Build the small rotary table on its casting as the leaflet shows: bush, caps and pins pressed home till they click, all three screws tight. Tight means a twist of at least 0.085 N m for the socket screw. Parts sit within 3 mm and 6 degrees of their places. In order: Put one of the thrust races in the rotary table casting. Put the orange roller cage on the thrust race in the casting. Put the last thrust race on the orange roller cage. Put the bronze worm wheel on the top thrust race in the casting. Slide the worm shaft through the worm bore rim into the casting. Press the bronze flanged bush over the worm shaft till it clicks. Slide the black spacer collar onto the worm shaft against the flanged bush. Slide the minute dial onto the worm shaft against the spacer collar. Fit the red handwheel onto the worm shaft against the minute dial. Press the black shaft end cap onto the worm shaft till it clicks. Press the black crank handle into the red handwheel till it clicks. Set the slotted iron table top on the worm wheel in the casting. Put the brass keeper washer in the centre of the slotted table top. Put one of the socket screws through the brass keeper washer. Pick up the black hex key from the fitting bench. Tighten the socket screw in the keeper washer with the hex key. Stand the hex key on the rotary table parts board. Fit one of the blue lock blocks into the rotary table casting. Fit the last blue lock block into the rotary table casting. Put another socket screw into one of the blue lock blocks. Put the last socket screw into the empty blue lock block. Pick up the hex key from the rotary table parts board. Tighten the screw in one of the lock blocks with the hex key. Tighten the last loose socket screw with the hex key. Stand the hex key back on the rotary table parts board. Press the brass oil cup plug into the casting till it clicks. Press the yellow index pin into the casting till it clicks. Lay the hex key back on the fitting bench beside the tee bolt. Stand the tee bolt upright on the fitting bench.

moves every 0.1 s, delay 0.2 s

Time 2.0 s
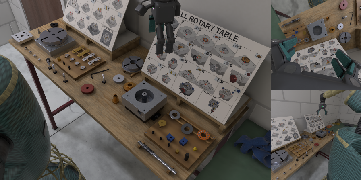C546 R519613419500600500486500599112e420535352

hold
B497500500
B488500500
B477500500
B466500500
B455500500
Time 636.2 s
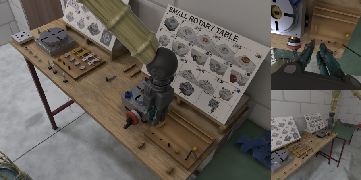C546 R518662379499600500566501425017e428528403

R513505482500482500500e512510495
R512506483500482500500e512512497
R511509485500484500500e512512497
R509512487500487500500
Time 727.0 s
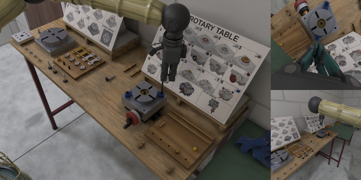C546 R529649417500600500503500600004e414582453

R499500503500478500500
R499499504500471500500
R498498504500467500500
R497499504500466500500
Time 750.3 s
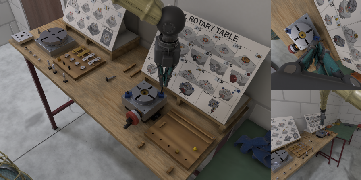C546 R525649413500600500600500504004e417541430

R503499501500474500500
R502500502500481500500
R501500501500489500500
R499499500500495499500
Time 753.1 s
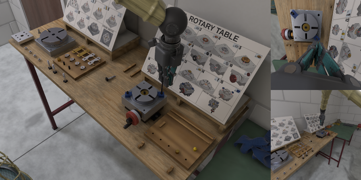C546 R527650414500600500586500551004e421536422

hold
hold
hold
hold
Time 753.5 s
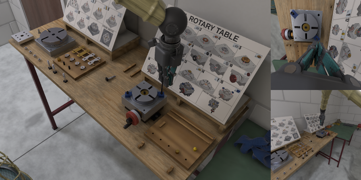C546 R527650414500600500586500551004e421536423

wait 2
R499502500500503500500
R498502500500507500500
R499502500500512501500
R498502500500516501500
R497502500500518500500
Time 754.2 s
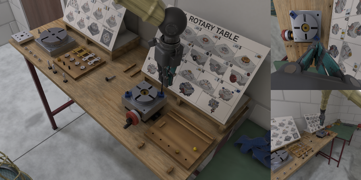C546 R527650414500600500588500547004e420537423

R497502500500518500500
R497503500500518500500
R497503500500518500500
R496503500500518500500
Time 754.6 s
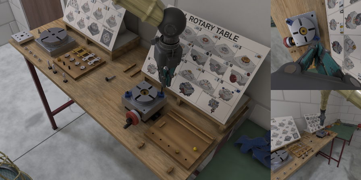C546 R526650414500600500597500523004e419539427

R497503500500517501500
R498503501499514501500
R498503500499510501500
R499503500
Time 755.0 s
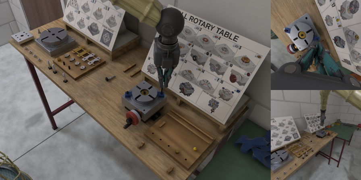C546 R525650413500600501600500497004e417541430

hold
hold
R498503500500504500500
R498502499500508500500
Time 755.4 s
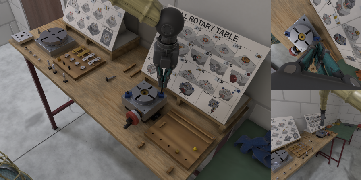C546 R524650414500600500599500488004e417543432

R499502500499512501500
R498502500499516501500
R497502500499517500500
R497502500499518500500
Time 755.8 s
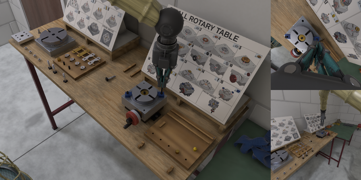C546 R524650413500600501597500477004e416543433

R497502500499518501500
R498502501499517501500
R498502501499514501500
R498502500499510500500
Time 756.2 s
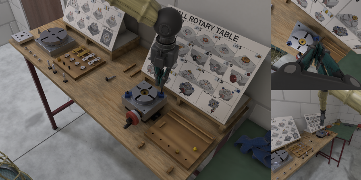C546 R523650414500600501588500453004e414546436

R498502500500505500500
hold
hold
R499502501499503501500
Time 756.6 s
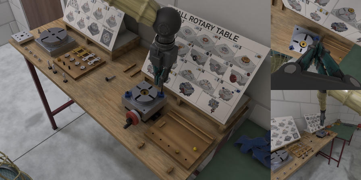C546 R523650414501600500580500440004e413548438

R498502501499507501500
R498502501500512501500
R498502501500516501500
R498502501500517501500
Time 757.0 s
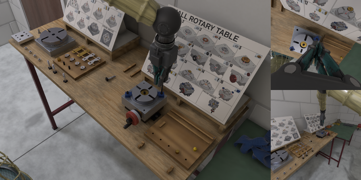C546 R522650414500600500577499436004e413549439

R498502502500518501500
R497502502500518500500
R497502503499517500500
R498502502500514501500
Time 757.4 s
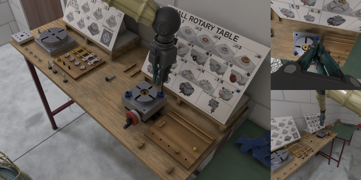C546 R522650415500600500558500419004e412551441

R499502501500510502500
hold
hold
hold
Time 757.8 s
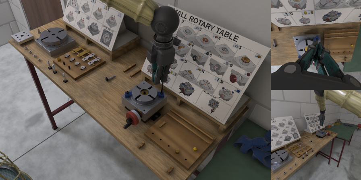C546 R521650416500600500540500408004e411554443

R499502500500504501500
R498502501500508501500
R498502501500512501500
R498502502500515501500
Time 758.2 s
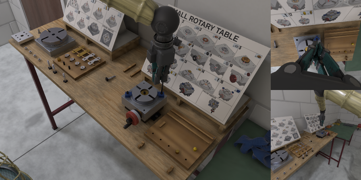C546 R521650416500600500537500407004e411554444

R499502501500517501500
R499502503499518501500
R499502504499518501500
R499502502500517501500
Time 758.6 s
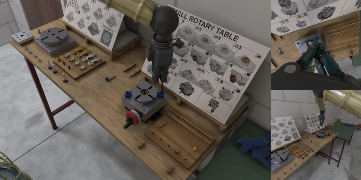C546 R521650416501600500517500401004e410556445

R500502501501514501500
R499502502500510501500
hold
hold
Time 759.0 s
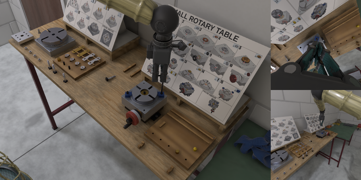C546 R521650417500600500493500400004e409559447

hold
hold
R499502500501504501500
R499502501501508501500
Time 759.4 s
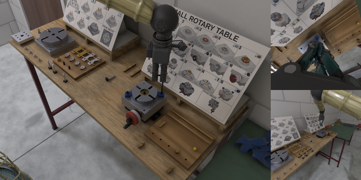C546 R521650418500600499488499401004e409560448

R499502502500512501500
R500502502500516501500
R500502503500517501500
R499502503500517500500
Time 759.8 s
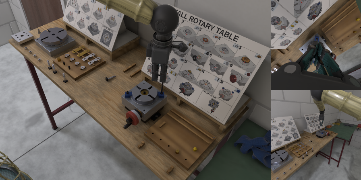C546 R521650418500600500477500403004e409561448

R500502502500518500500
R501502501501518501500
R500502501501514501500
R499503501500509500500
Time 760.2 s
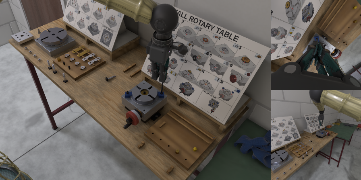C546 R521650419501600499453500412004e408564450

R499503501500505500500
R500502499
R500502500
R500502500500500501500
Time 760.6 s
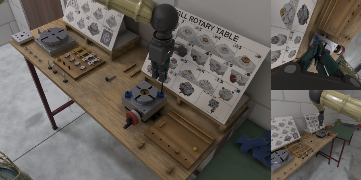C546 R521650419501600500440500420004e408565451

hold
R500502500500504501500
R500502501500508501500
R501502502500512501500
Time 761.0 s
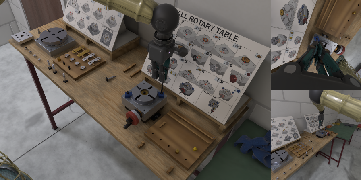C546 R522650419500600500440500420004e408565451

R500502502500515500500
R500502502500517500500
R500502501501518500500
R502502501501518501500
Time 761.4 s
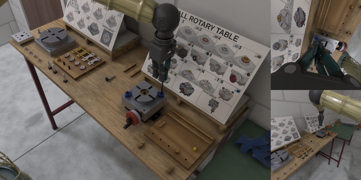C546 R522650420500600499427500431004e408567451

R502502502500517501500
R501502501500514501500
R500502501500510500500
hold
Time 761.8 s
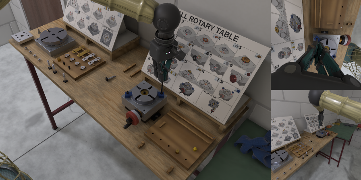C546 R523650421500600500412500453004e409569452

hold
R500502500501501501500
hold
hold
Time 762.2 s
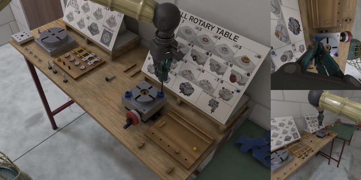C546 R523650421501600499408500460004e409570452

R499502500500503500500
R500502501500507500500
R501502501500512501500
R502502501500516501500
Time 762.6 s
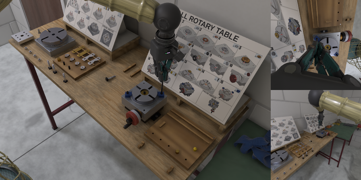C546 R523650421500600500407500463004e409570452

R501502500501518500500
R502502500501518500500
R502502501500518501500
R502502500500517501500
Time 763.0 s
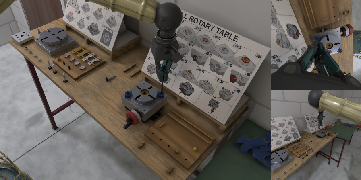C546 R524650421500600500401500484004e409572453

R501502500500514500500
R500502500500510500500
hold
R500502500500502501500
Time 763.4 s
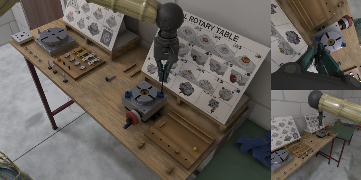C546 R525650421500600500400500507004e410574453

hold
R499502500
R499502500500502500500
R499502500500504500500
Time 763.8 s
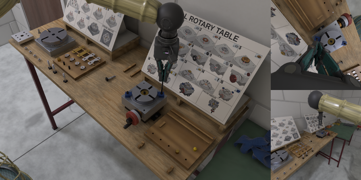C546 R525650421500600500401500511004e411574453

R500503500500507501500
R501503500500513501500
R501502499501517501500
R501502499501518500500
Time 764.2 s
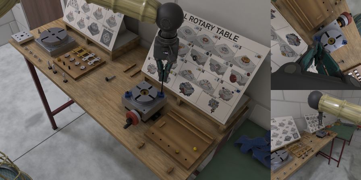C546 R525650421500600500401500516004e410575453

R501502499500519500500
R501503500499519501500
R501502499500518501500
R501502499500515501500
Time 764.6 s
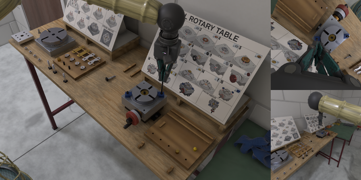C546 R526650421501600500408500540004e411576453

R500502500500512501500
hold
hold
hold
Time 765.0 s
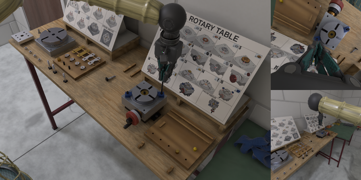C546 R527650420500600500418500558005e412577453

hold
hold
R499502500
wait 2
R499502501500501501500
R499502501500500501500
R499501500500497501500
R498501501500495501500
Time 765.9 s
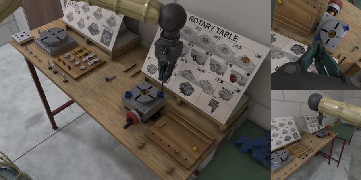C546 R527650420500600500419500559004e412578453

R497500501500495500500
R498498501500495500500
R499497500
R499495500
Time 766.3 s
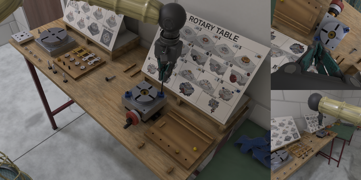C546 R527650421500600500416501554004e411577453

R499494500
R499494501
R500496500
R500498500
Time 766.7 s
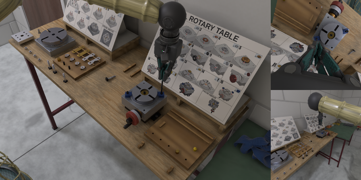C546 R527649421500600500414500552004e411576453

R500499499
hold
hold
hold
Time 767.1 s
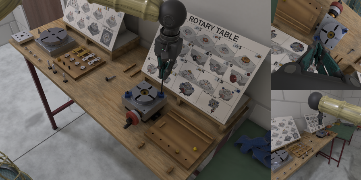C546 R527648421500600500414500551004e411576453

hold
hold
R499499501
R499499502
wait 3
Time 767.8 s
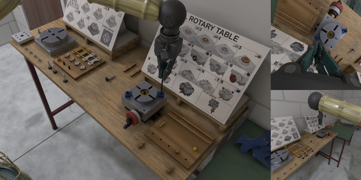C546 R527648421500600500414500552004e411576453

R499499500500497500500
R498498500500494500500
R496496500500488500500
R494494500500482500500
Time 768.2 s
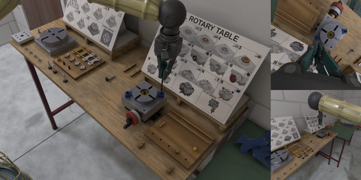C546 R526648421500600500413500549004e411576453

R493492500500477500500
R491493500500472500500
R489495499500469500500
R488497498500468500500
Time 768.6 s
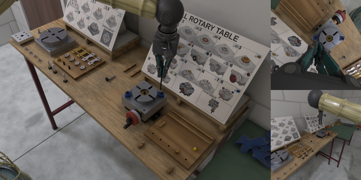C546 R524645421500600500402500521004e409572453

R488498498500468500500
R489499498500468501500
R488500497500468501500
R488499497500468500500
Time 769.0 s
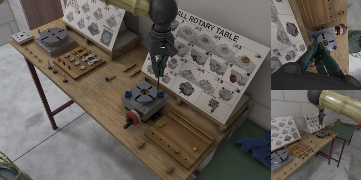C546 R519644420500600500404500473004e405567453

R488499497500467500500
R487498497500467500500
R488499498500468500500
R488499498500468500500
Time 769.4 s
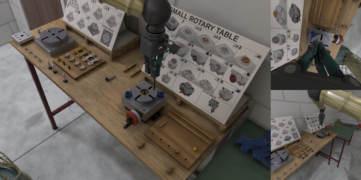C546 R514644419500600500428500430004e402561453

R488498497500468500500
R489499496500468500500
R491499497500468500500
R493500496500468500500
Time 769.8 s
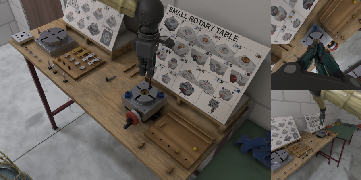C546 R509644418500600500470500405004e398555452

R493500496500468500500
R493500496500468500500
R493499496500468500500
R494499496500468500500
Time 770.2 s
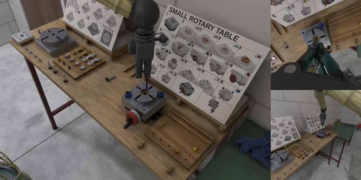C546 R506644416500600500518500402004e397549449

R493499496500467500500
R494499496500467500500
R493499497500468500500
R493500496500468500500
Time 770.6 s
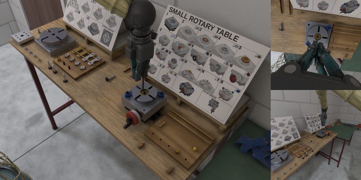C546 R503644414500600500563500422004e396542445

R494500496500468500500
R495500497500468500500
R495500499499468500500
R495501500500468500500
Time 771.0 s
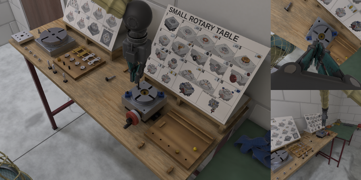C546 R500644412500600500592500461004e396535440

R496501500500468500500
R496501500500468500500
R496501501500468501500
R496500501500468500500
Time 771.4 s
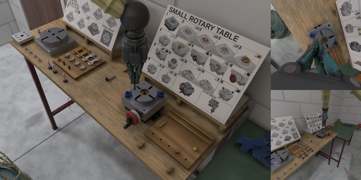C546 R499645412500600500600500509004e396528434

R496500500500469500500
R496500500500470500500
R496501500500475500500
R497500500500480500500
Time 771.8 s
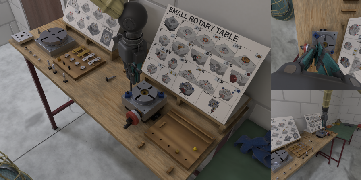C546 R497646412500600500584500555004e398521426

R498500501500486500500
R499500501500492500500
R499500500500496500500
hold
